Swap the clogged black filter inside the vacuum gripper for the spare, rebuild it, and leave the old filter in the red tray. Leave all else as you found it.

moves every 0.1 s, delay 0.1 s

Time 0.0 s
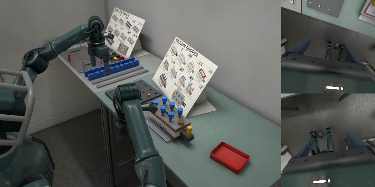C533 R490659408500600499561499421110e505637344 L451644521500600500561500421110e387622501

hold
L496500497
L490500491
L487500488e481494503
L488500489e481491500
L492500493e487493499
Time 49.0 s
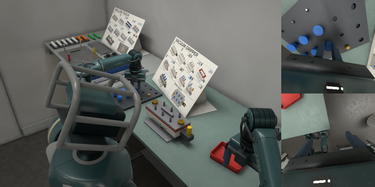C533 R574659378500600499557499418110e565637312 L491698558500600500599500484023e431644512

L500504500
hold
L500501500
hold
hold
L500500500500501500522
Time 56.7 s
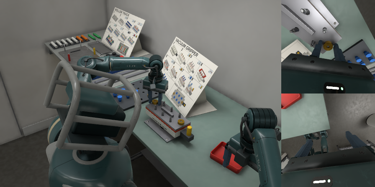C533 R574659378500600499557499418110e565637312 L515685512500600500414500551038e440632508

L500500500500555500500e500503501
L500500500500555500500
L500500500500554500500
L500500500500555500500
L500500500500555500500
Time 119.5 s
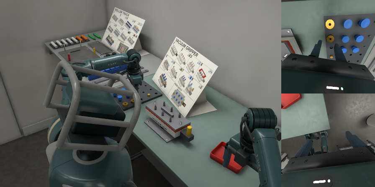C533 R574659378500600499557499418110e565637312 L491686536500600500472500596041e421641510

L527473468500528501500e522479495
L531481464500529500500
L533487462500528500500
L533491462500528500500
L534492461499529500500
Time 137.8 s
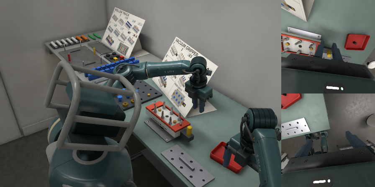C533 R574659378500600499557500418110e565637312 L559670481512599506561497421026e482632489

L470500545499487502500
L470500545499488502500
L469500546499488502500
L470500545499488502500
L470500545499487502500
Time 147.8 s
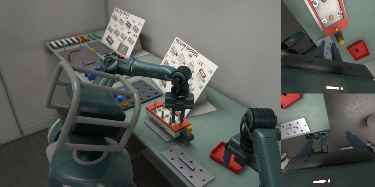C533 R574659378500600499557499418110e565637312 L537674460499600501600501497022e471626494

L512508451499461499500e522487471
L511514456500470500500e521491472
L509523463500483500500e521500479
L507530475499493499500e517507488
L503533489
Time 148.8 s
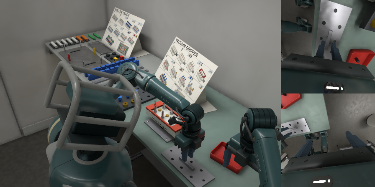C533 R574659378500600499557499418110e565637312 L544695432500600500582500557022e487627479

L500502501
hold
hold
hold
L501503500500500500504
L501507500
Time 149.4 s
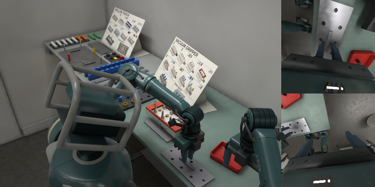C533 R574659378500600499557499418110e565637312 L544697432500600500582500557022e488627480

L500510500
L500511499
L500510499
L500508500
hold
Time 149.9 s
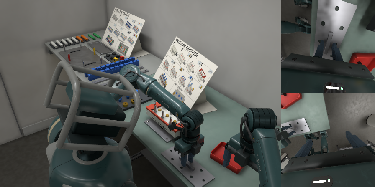C533 R574659378500600499557499418110e565637312 L544702432500600500582500557026e489630480

hold
L500500500
hold
L500500500500500500474
hold
hold
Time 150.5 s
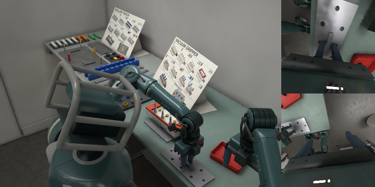C533 R574659378500600499557499418110e565637312 L544703432500600500582500557019e489630480

hold
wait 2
L500499500
L500492500
L500482500
L501471500
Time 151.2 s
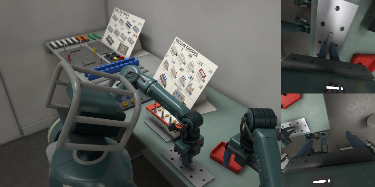C533 R574659378500600499557499418110e565637312 L544702432499600500583500556012e489630480

L500464500
L500467500
L500474499
L500486500
L500495500
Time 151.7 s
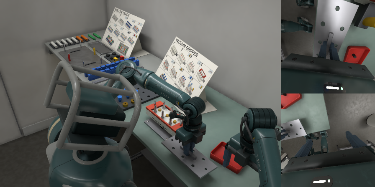C533 R574659378500600499557499418110e565637312 L544687432500600500583500557012e486624479

hold
hold
L499484503e494491499
L497470509
L494464522
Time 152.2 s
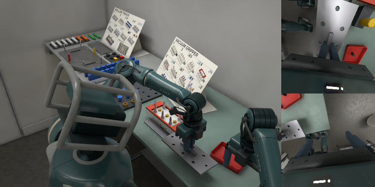C533 R574659378500600499557500418110e565637312 L544681433500600500583500556012e485622478

L491469536
L489477546
L488485550
L487491551e473503523
L487494552e473504521
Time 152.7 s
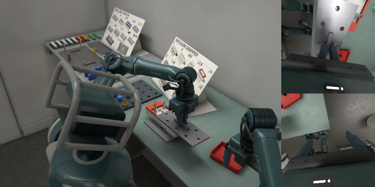C533 R574659378500600499557500418110e565637312 L538669455500600500583500556012e473620488

L487494552e475507520
L487495552500500500500e477508518
L488497549e479508515
L490501543e483508512
L492507535e487508510
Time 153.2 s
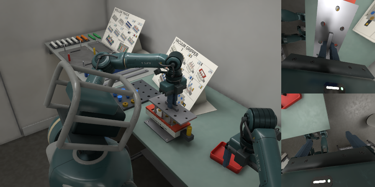C533 R574659378500600499557499418110e565637312 L531667483500600500583500556012e460624499

L494512525
L497514514
L498512504
L500507500
L500503500
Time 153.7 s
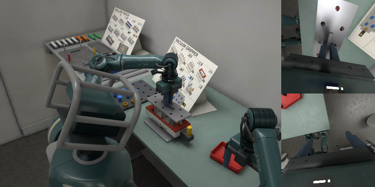C533 R574659378500600499557499418110e565637312 L529674493500600500583500556012e455628503

hold
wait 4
L500498498
hold
hold
hold
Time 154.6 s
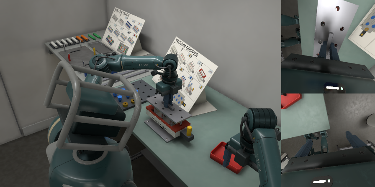C533 R574659378500600499557499418110e565637312 L529675492500600500583500556012e455629503

L500500501
L500501501
L499503500
L499504500
L500504500
L500504500
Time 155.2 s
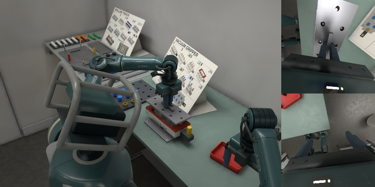C533 R574659378500600499557499418110e565637312 L529677493500600500583500556012e455629504

L500505500
L500505500
hold
L500500500
hold
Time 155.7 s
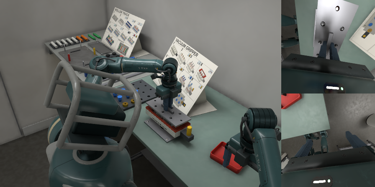C533 R574659378500600499557499418110e565637312 L529680493500600500583500556012e455631504

hold
L499502500
L499505500
L500505500
L501504499
L500504499
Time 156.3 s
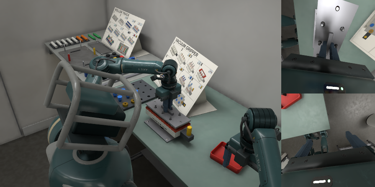C533 R574659378500600499557499418110e565637312 L529682493500600500583500556012e455632505

L500503500
L500502500
L500502500
L500502500
L499502500
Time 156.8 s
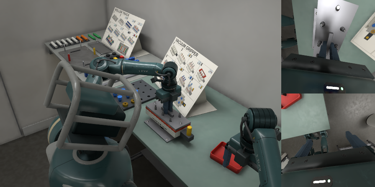C533 R574659378500600499557499418110e565637312 L529684493500600500583500556012e455633505

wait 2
L500500500
L501499500
L500498501
L499498501500499500500
hold
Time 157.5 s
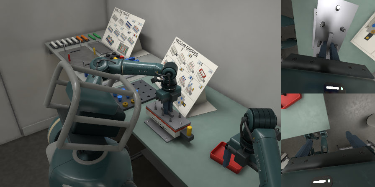C533 R574659378500600499557499418110e565637312 L529684493500600500583500556012e455633505

L499499500500500499500
L499499499
L499499499500501500500
L500499499500500500500
L501499499
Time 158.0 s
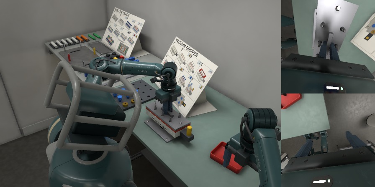C533 R574659378500600499557499418110e565637312 L529684493500600500583500556012e454633505

hold
L502499500
L501499501
hold
L500500501
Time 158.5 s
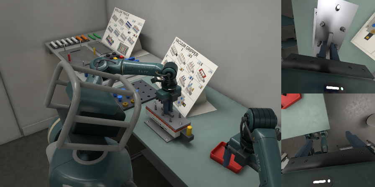C533 R574659378500600499557499418110e565637312 L529684493500600500583500556012e455633505

L499500501
hold
L499500500
hold
L500501500
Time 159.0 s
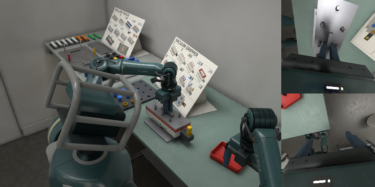C533 R574659378500600499557499418110e565637312 L529684493500600500582500557012e455633505

hold
hold
L500502500
hold
L500503500
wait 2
L500500499
L499498499
hold
L500498501500499500500
hold
L501498501500501500500
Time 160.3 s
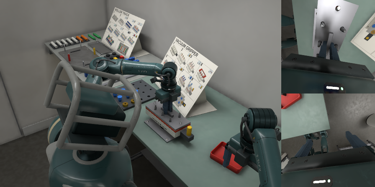C533 R574659378500600499557499418110e565637312 L529684493500600500582500557012e455633505

L501499501
L501499500
L501499499
L501499499500499500500
L501499498e499496498
L500499499
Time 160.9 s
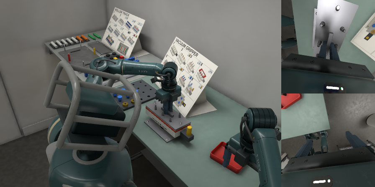C533 R574659378500600499557499418110e565637312 L529684493500600500582500557012e455633505

L499499500500500500500
L498499500500501500500
hold
L500500501
L500500502500500500500
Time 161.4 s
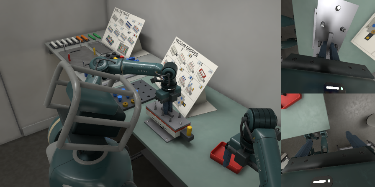C533 R574659378500600499557499418110e565637312 L529684493500600500583500556012e455632505

L501500502500499500500
L501500500
L500501499
L500501499500500499500
hold
hold
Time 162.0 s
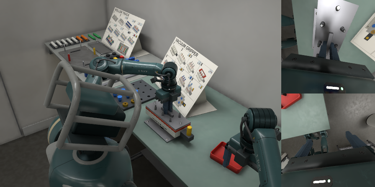C533 R574659378500600499557499418110e565637312 L529684493500600500582500557012e455632505

L500502500500500500500
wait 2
L501500500
L501498501
hold
L500498501500499500500
L499498501
L499498500500500499500
L499499499500501499500
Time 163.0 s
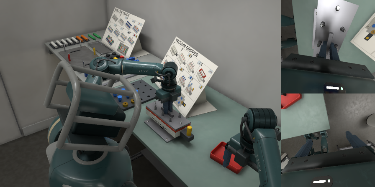C533 R574659378500600499557499418110e565637312 L529684493500600500582501557012e455632505

L499499498500501500500
L500499498500500500500
L501499498500499500500
L502499499
L502499501
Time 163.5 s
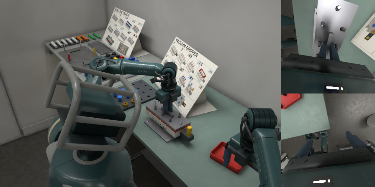C533 R574659378500600499557499418110e565637312 L529684492500600500582500557012e455632505

hold
L501499502500501500500
L500499502
L499499502
L498500502500500499500
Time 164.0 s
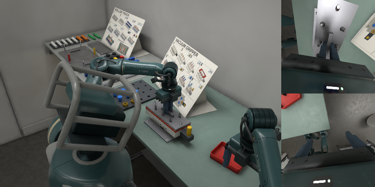C533 R574659378500600499557499418110e565637312 L529684493500600500583501556012e455632505

L498500500500499499500
L499500500500499500500
L500501500500500500500
L501501500
hold
hold
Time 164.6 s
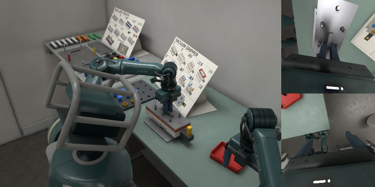C533 R574659378500600499557499418110e565637312 L529684493500600500582500557012e455632505

hold
L501502500
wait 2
L500500499
L499498499
L499498500
L499498501500499500500
L500498502
L501498502500501500500
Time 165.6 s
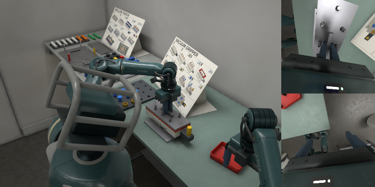C533 R574659378500600499557499418110e565637312 L529684493500600500582500557012e454632505

L502498501
L502499500
L502499499501500500500
L502499499501499500500
L500499499
